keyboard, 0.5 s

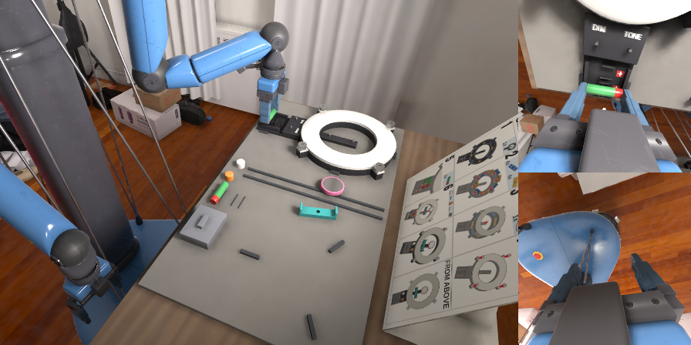R -370 839 416, 0 100 0, -47 0 -88, 94. L 47 582 876, 0 100 0, -39 0 -92, 64. Base. Camera 1393, 2 69 73, 100 -3 0

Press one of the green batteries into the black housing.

L> f6 z15
